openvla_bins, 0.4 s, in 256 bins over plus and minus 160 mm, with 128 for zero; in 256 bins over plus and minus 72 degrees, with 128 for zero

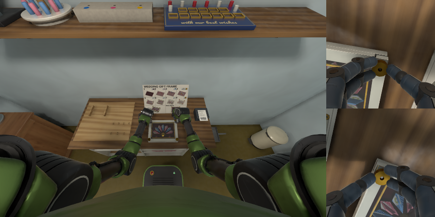R 117 105 1015, 3 57 82, 48 71 -51, 13, tips 0 -16 145, 12 14 146, -12 15 146. L -121 108 1013, 0 57 82, -7 -82 57, 14, tips 0 17 145, 12 -14 145, -12 -14 146. Base. Head 0 57. Camera 1786, 0 -53 -85

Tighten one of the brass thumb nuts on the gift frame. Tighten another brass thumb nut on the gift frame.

128 127 128 128 131 134 1 128 128 128 128 128 128 128 128 128 128 127 128 128 131 133 0 128 128 128 128 128 128 128 127 128 128 128 128 128 128
